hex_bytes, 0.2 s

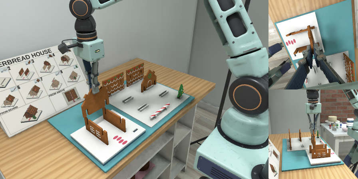R -155 371 642, 0 100 0, -73 0 69, 6. Base. Camera 579, -1 51 86, 100 2 0

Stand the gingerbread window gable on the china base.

8037FF858800800800FFF800800800
